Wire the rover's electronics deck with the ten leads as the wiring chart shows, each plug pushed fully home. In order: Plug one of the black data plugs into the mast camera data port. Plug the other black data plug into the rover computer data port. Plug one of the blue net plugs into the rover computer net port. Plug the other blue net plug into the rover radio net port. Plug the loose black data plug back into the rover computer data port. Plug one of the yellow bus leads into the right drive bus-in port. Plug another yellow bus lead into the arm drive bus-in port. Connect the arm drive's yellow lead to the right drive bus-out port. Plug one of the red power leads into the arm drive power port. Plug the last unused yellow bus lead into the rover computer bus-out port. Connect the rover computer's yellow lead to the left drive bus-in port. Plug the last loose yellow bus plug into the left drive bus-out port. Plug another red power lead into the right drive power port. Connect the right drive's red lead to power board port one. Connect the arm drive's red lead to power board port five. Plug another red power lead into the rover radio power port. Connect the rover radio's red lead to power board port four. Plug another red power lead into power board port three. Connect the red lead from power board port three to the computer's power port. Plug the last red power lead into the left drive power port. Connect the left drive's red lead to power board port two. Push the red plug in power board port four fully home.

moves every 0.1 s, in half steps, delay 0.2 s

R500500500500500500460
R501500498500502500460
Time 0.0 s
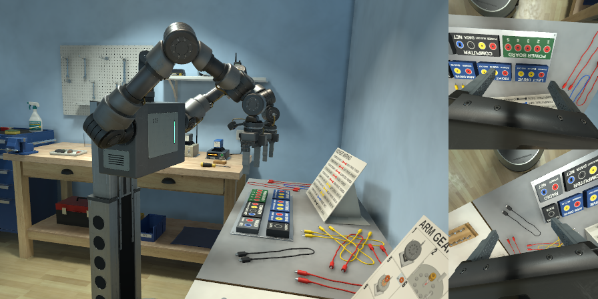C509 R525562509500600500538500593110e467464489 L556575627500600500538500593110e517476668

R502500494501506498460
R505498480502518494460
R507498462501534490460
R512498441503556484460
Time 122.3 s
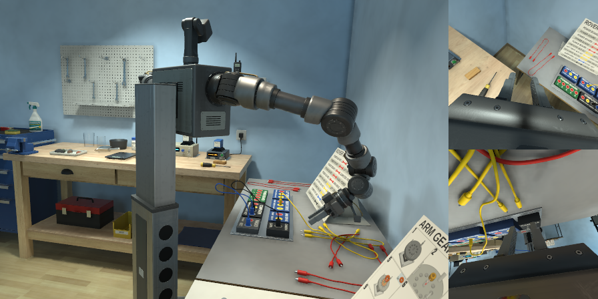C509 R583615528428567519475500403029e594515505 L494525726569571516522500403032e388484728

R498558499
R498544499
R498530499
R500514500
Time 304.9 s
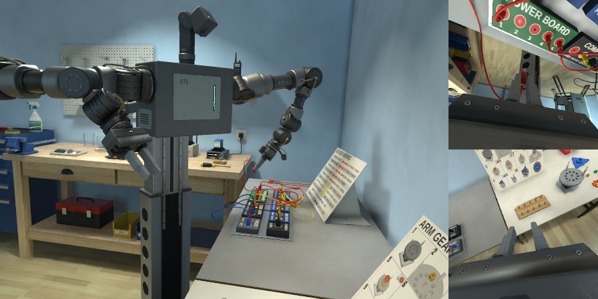C509 R459549432564570468455500410033e352496455 L540594636437578496503497400011e602475642

L510588497e422634596
L517554493
L533524490
L541510487
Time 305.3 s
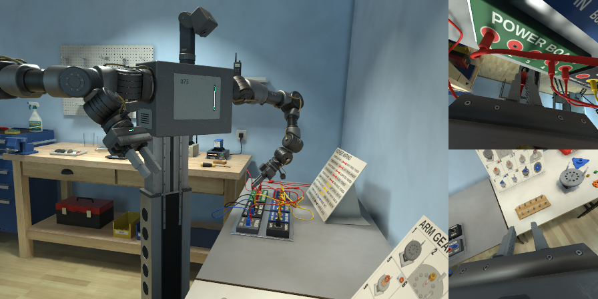C509 R459549433564570468456499410033e352496455 L540614636432574496505500400011e589506667

L534502493
L520500496
hold
hold
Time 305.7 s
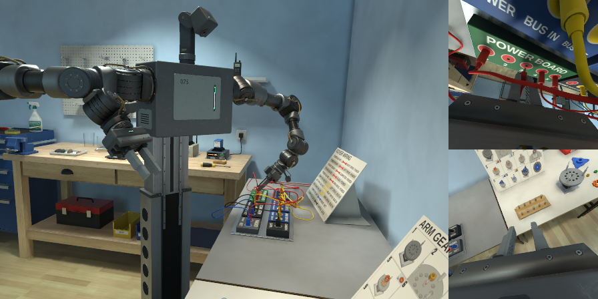C509 R459549432564570468455500410033e352496455 L547616634433574497505501400011e586512669

hold
hold
hold
L500500500
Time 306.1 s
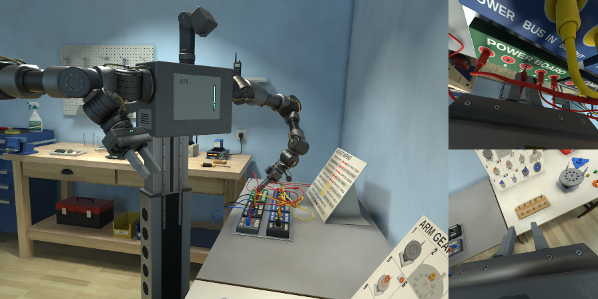C509 R459549432564570468455500410033e352496455 L547616633433574497505501400011e587512669

L501502498498500499500
L499506496
L499510496
L499512497
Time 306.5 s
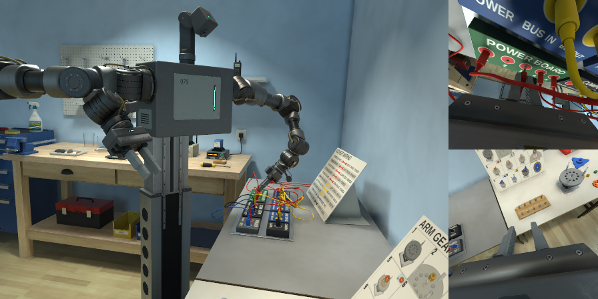C509 R459549432564570468456500410033e352496455 L547616633433574497505500400011e586512669

L501512498
L500512500
L501514498
L501516498
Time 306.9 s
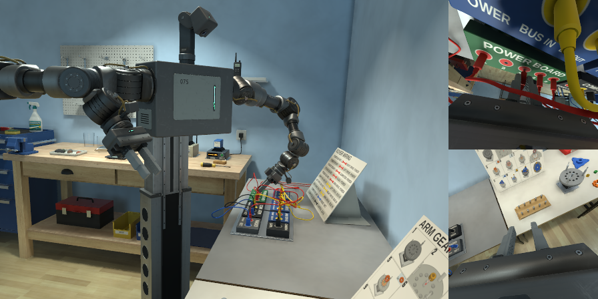C509 R459549432564570468456500410033e352496455 L547618633433574497505500400011e585515669

L501520498
L501522498
L499520497
L500500500
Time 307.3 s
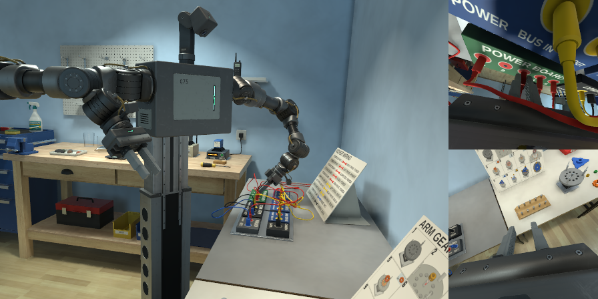C509 R458549432564570468456500410033e352496455 L547619633432573497505500400011e584518669

hold
hold
hold
hold
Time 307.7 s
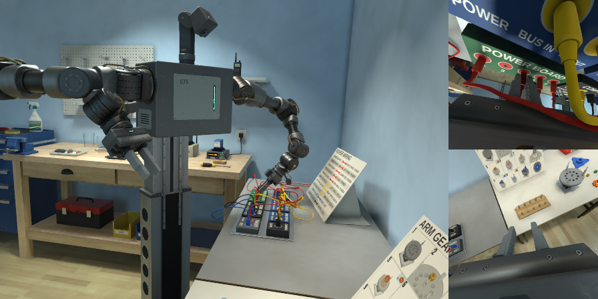C509 R459549432564570468455500410033e352496455 L547619633433574496505500400011e584517669

hold
L501502498500500500519
hold
hold
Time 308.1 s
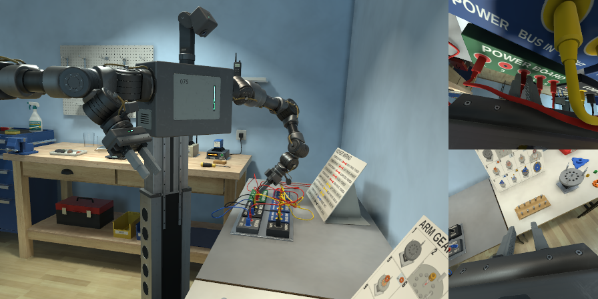C509 R459549432564570468455500410033e352496455 L547619633433574496505500400011e584517669

L498500499
L500496500
L506490500
L516480502
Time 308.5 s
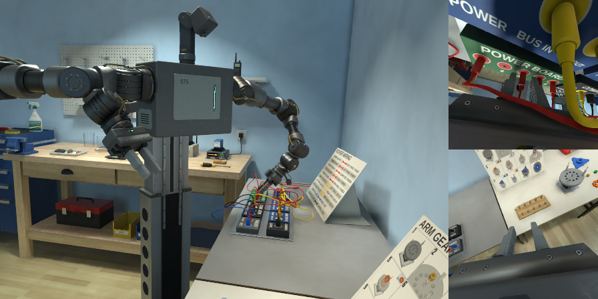C509 R459549432564570468455500410033e352496455 L547619633433574496505500400030e584517669

L529464502
L537456502
L542456502
L535460502501500498500
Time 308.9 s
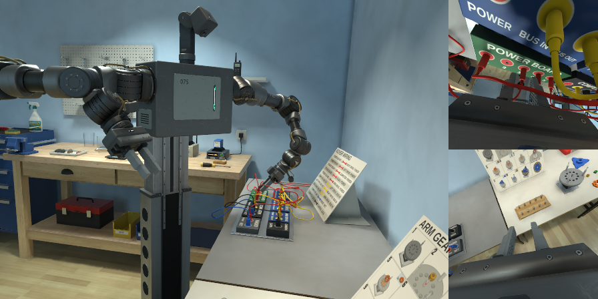C509 R459549432564570468455500410033e352496455 L551615633433574496505500400030e587513668

L521458501501500496500
L509444503503500492500
L508418507503498486500
L522398522505496472500
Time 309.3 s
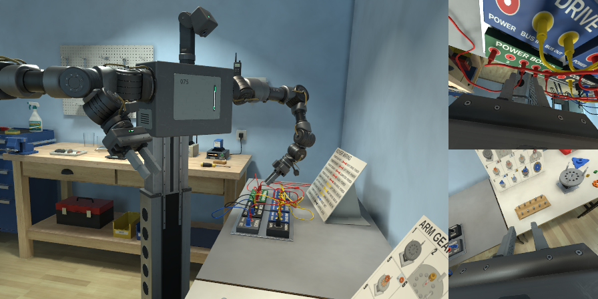C509 R459549432564570468455499410033e352496455 L557607633434575497505500400030e594499662

L544390549511494451500
L567402581516492431500
L588428607518490419500
L601458622518490413500
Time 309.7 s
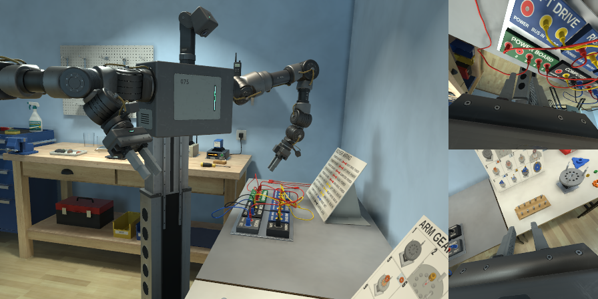C509 R459549432564570468455500410033e352496455 L564586642459591502508506401030e596459644

L614480629516490410500
L620498631515492410500
L618518628515492410500e467568607
L603538619513492415500e486622605
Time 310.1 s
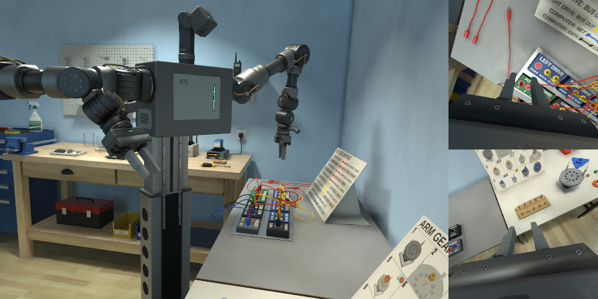C509 R458549432564570468456500410033e352496455 L582580662508599510518508402030e588448649

L580558598512492424500
L561572574510494436500
L542594549507498450500
L527610524506500466500
